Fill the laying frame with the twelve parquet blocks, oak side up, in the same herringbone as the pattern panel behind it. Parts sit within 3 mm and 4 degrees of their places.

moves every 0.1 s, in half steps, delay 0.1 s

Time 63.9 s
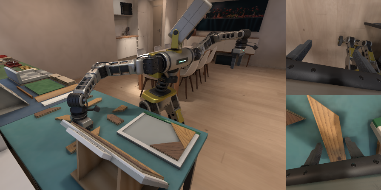C526 R423630388500600500579500439062e432563459 L663573510500600500425500434110e640531578

hold
hold
hold
R500496500
R499478502
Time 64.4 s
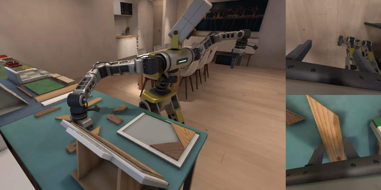C526 R423630388500600500579500439049e432563459 L663573510500600500425500434110e640531578

R501454502
R500418500e498476506
R499388498500498500500e498472499
R499372498501492498500e498464499
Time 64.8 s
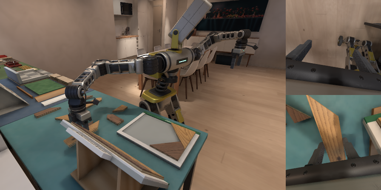C526 R422617388500600500579500439049e431559460 L663573510500600500425500434110e640531578

R501368498501486498500e500458494 Le500500500
R504370499501484498500e501456490
R508372500500484500500e503452490
R518372503498484499500e507434491
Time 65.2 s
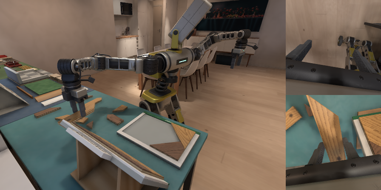C526 R423589388501600499585499447049e431551459 L663573510500600500425500434110e640531578

R536378506499482498500e509436492
R573414506499482498500
R607454505501482498500
R627484501501482498500e506474493
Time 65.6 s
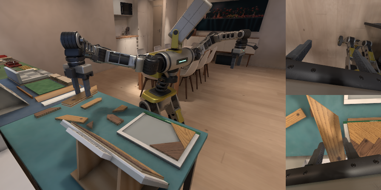C526 R434568389502600498591498458049e433540457 L663573511500600500425500434110e640531578

R635498495501482496500e507472483
R640504490499482496500
R640506490499482496500
R635504499499482496500e514468450
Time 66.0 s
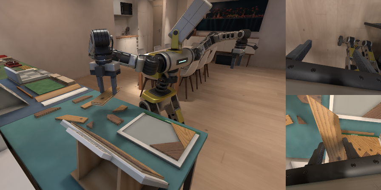C526 R462567388503600498596497471049e434535453 L663573510500600500425500434110e640531578

R631502508499482496500e516466452
R629500520499482496500
R631500529501482496500
R631502537501482496500
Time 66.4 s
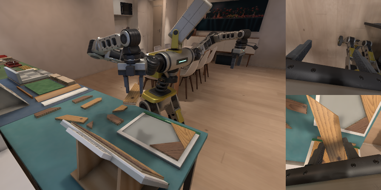C526 R490567391504600499599496484049e436530442 L663573511500600500425500434110e640531578

R628508539501484496500e534502404
R609522533499486496500
R588538525501486496500
R576550518501486496500
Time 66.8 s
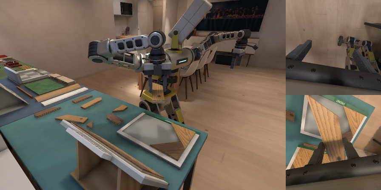C526 R514570398505600499600495495049e443530423 L663573510500600500425500434110e640531578

R565578514501486496500
R551606510501484496500
R534622505499484496500e519542462
R520626502499486496500e512546472
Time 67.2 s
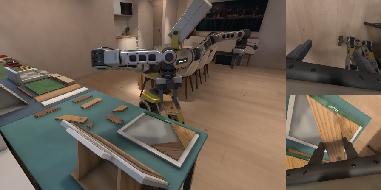C526 R526589401506600501600494506049e450536409 L663573511500600500425500434110e640531578

R510622503501488498500e506540479
R503612503501492498500e507540483
R501592502
R501566502
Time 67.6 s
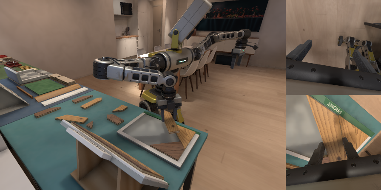C526 R528613401508600502599492514049e452545404 L663573510500600500425500434110e640531578

R500534500
R500510500
hold
hold
R499516502
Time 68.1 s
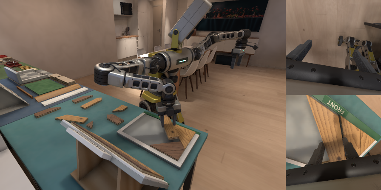C526 R528620401508600501599492513049e453550403 L663573510500600500425500434110e640531578

R499530502501498498500
R502530501
R502520499
R506512500
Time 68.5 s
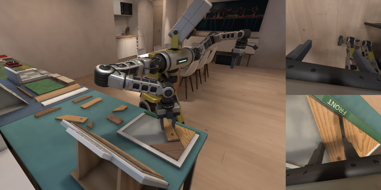C526 R528624401509600501599491514049e453553403 L663573510500600500425500434110e640531578

R511504497
R509500496
hold
hold
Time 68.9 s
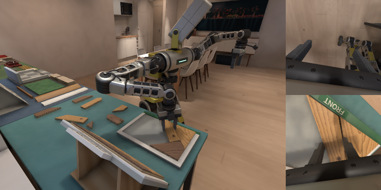C526 R529626401509600502599491514049e453560402 L663573510500600500425500434110e640531578

hold
R499500502500500500514
R499500502500500500513
hold
R500500500
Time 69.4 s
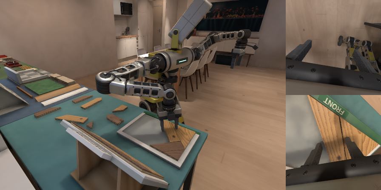C526 R529626401509600501599491514062e453560402 L663573510500600500425500434110e640531578

R504500499
R513502499
R513502499
R506500500
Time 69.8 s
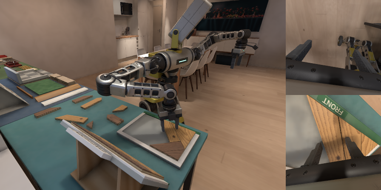C526 R530626401509600501599491514062e454564402 L663573511500600500425500434110e640531578

R498480499
R490448497500502500500
R481418493500514500500
R474400490499534502500e480350526
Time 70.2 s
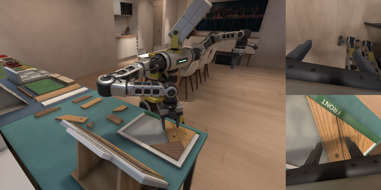C526 R530621401509600501599491514062e454561402 L663573510500600500425500434110e640531578

R460400487499552502500e479346559
R438414478500568500500e473358596
R417438470502580501500
R402466466502584501500
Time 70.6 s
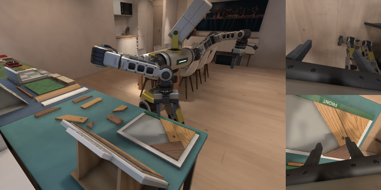C526 R522601398508600498597492479062e449529414 L663573510500600500425500434110e640531578

R390488469501586502500
R383496473501586502500
R381498479501586502500e493474583
R385500482501586502500e485500566
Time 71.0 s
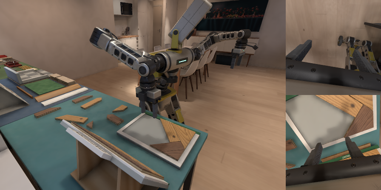C526 R499597391505600495566493425062e445515437 L663573510500600500425500434110e640531578

R386504484501586502500e480516557
R384506492501586502500e479524552
R382506498504586501500e486516548
R383504502504586501500e497502539
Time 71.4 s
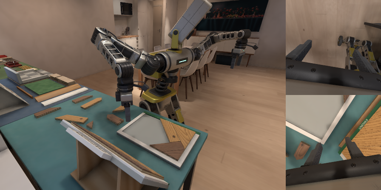C526 R474597388501600494508494400062e441517451 L663573510500600500425500434110e640531578

R382504504502586501500
R385500503501586502500
R388496499502586501500
R388496497502584501500
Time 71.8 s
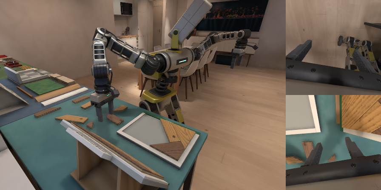C526 R449598389499600496446496416062e441517457 L663573511500600500425500434110e640531578

R387500497502584501500
R387502495502586499500
R387504495501586498500
R387502495500586500500
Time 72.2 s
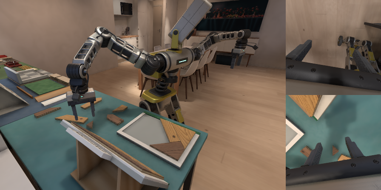C526 R425598388499600499407498464062e441517454 L663573511500600500425500434110e640531578

R387504495500584500500
R389514489500584500500
R396536485500576500500
R417564485500556500500
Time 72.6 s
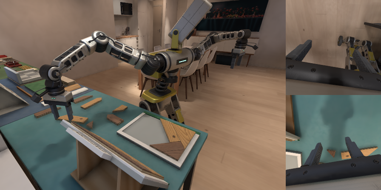C526 R401599387500600500404500527062e439522444 L663573511500600500425500434110e640531578

R445578488500536500500
R473574494499518502500
R490556499
R498528499
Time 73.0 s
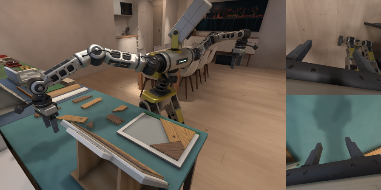C526 R388613385500600500417500555062e437536434 L663573510500600500425500434110e640531578

hold
R502502501
hold
R500500500
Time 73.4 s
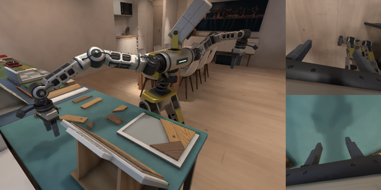C526 R388617385500600500416500555062e436538433 L663573510500600500425500434110e640531578

B498500499
B491500498
B479500495
B465500492
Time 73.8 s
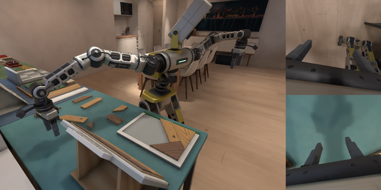C526 R387617386499600500416499555062e435538434 L662573511500600500425500434110e639531578

B454500490
B445501488
B439501487
B435501486
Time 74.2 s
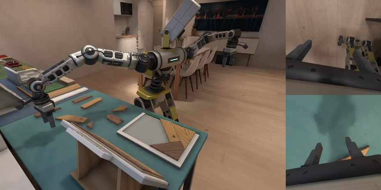C526 R372617404499600500418499557062e422538451 L650573521500600500423500436110e630531589

B435501485
B437501485
B441501487
B448500489
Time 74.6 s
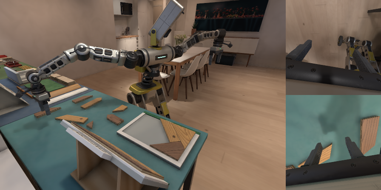C526 R350617433500600500421500561062e402538477 L633573538500600500420500440110e616531607

B458500491
B469500493
R502500499500500500500 B482500495
hold
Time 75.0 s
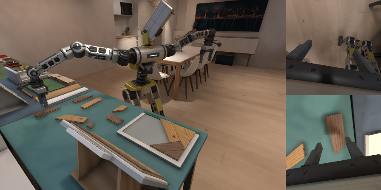C526 R336617453500600500422500563062e389538496 L622573550500600500418500442110e606531619

hold
hold
hold
hold
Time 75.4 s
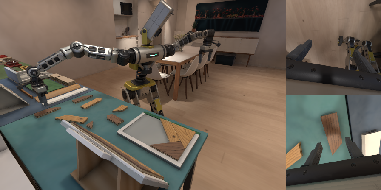C526 R335617454500600500423500563062e388538497 L621573550500600500418500443110e606531619

hold
R497526497
R495550495
R496556493
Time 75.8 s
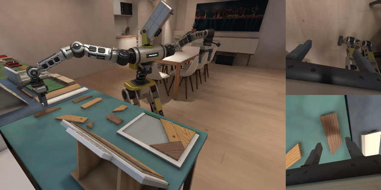C526 R335619455500600500423500563062e388539497 L621573550500600500418500443110e606531619

R497546497
R498534501
R499524502
R500512500
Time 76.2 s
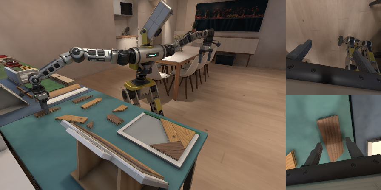C526 R334629454500600500423500563062e387546494 L621573550500600500418500443110e606531620

hold
hold
R500500500500500500482
hold
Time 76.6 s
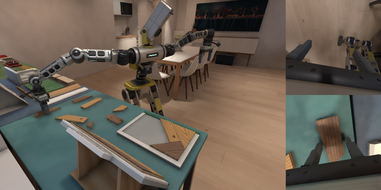C526 R334630454500600500423500563062e387547493 L621573550500600500418500443110e606531620

hold
hold
R498496499
R498478499
R504458499500498500500
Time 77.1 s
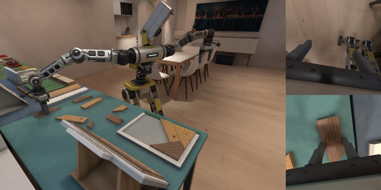C526 R334630454500600500423500563049e387547493 L621573550500600500418500443110e606531620

R534440491500496500500
R567432476500490500500
R594450462502476501500
R611478455502462501500e515446513
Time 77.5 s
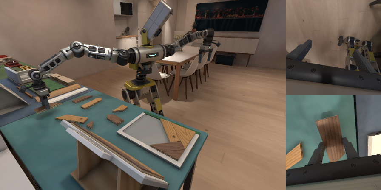C526 R341619451499600500420499560049e389535497 L621573550500600500418500443110e606531619

R620498451500454500500e513462506
R619500453500450500500e511474497
R619498455502448501500e511480491
R617496454502448501500
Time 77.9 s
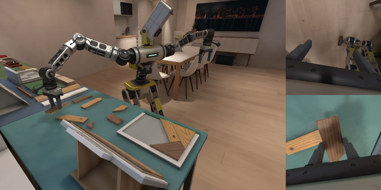C526 R365616441498600500405498532049e392526498 L621573550500600500418500443110e606531619

R613498453500448500500
R611502453500448500500
R613504455499448502500
R614502458499448502500
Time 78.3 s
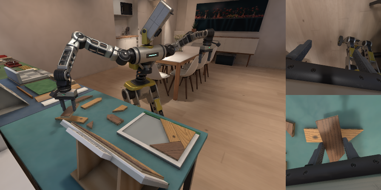C526 R389616431497600500400497494049e394524493 L621573550500600500418500443110e606531620

R612500457499448502500
R611500455498448501500e502538455
R613502455498448501500
R616502458498448499500
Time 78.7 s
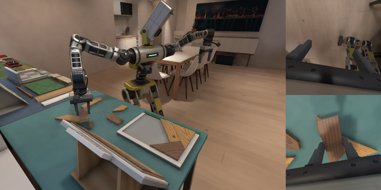C526 R413616422495600498410494457049e395528484 L621573550500600500418500443110e606531620

R616502458499448502500
R615502454498448501500
R619502449498448501500
R621502447498448499500
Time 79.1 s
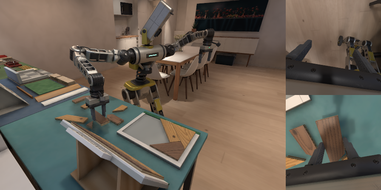C526 R438616413495600495433493426049e398544471 L621573550500600500418500443110e606532620

R623502448498450499500e580630425
R624504450498450501500
R624502452496448501500
R621504455496446501500
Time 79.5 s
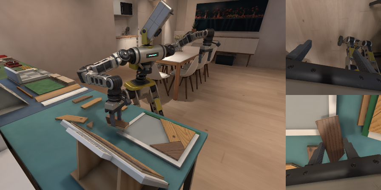C526 R464617402497600492465492407049e413571455 L621573550500600500418500443110e606532619

R619502455496448499500
R619502453498452499500
R617502454498464499500
R610506458496476499500
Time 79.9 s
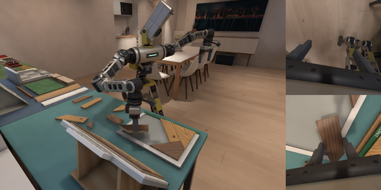C526 R489617392500600490502490400049e437578445 L621573550500600500418500443110e606532620

R585514470496488499500
R556522479498496499500
R527516487
R507508496
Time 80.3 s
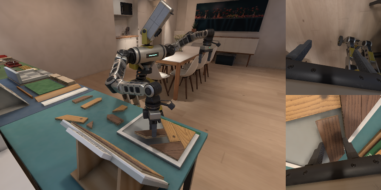C526 R508620385501599489514489402049e456577441 L621573550500600500418500443110e606532620

hold
hold
hold
hold
hold
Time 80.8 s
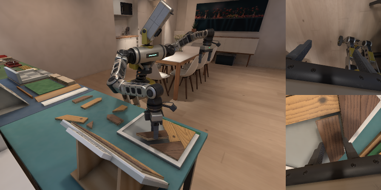C526 R509621384502599489514489402049e457577441 L621573550500600500418500443110e606532620

R501500498
hold
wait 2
R500514500
R501528498498500499500
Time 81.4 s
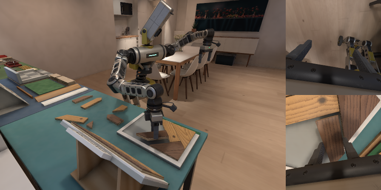C526 R509621384502599489514489402049e457577441 L621573550500600500418500443110e606532619

R502530499
R505520497
R508512494
R509506492
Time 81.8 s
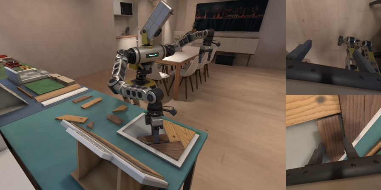C526 R509626384502599488514488402049e458579441 L621573550500600500418500443110e606532619

R506500493
hold
hold
hold
R498500499500500500514
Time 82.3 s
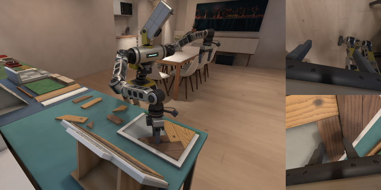C526 R510627383502599488514488402049e460579441 L621573550500600500418500443110e606532619

R498500499500500500513
hold
hold
R501500496
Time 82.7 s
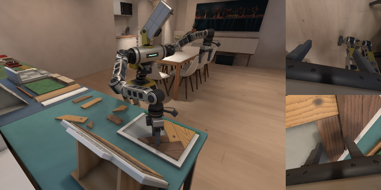C526 R510627382502599488514488402062e460579441 L621573550500600500418500443110e606532620

R503500488
R504500487
hold
R495482503
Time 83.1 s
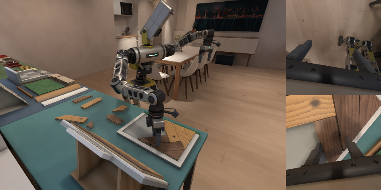C526 R511627381502599488514488402062e462578441 L621573550500600500418500443110e606532620

R485452515
R457442525500502500500
R417458537502506499500
R388482543504510499500e384510521
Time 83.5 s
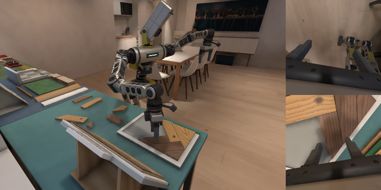C526 R507619383502599488513488402062e455576441 L621573550500600500418500443110e606532619

R380496549504512501500e381508532
R381502551506512502500
R379502553506512500500
R375500552506512500500
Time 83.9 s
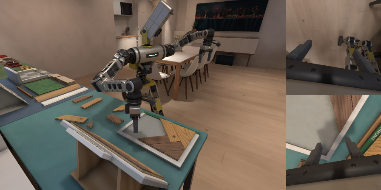C526 R483617393501599490506490401062e430577447 L621573550500600500418500443110e606532619

R371500551506512502500
R371500551504514501500
R376500550504514499500
R377502550506512500500
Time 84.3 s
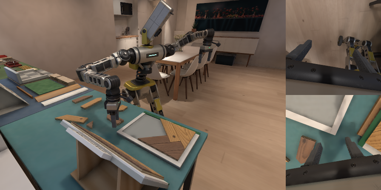C526 R456617404500600493496493400062e406564460 L621573550500600500418500443110e606532619

R377506550506512500500e461372572
R379506551504512499500
R382502550504512499500
R384500548504514499500
